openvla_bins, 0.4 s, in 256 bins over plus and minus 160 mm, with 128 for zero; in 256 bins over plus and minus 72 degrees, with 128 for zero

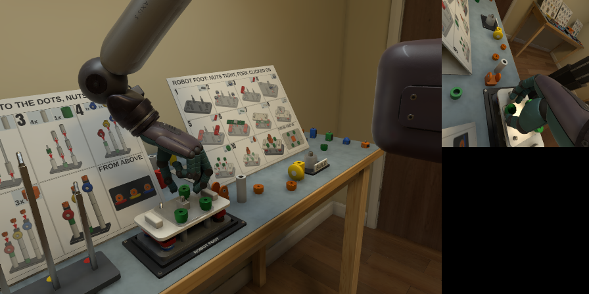R -69 74 576, 5 94 32, 100 -7 4, 29, tips 15 25 124, 24 69 125, 6 69 126, -10 40 66, -22 39 60. Base. Camera 329, -6 -95 -31

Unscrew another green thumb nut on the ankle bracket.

128 131 128 129 149 135 77 128 128 128 128 128 128 128 128 128 128 128 128 128 128 128 128 128 128
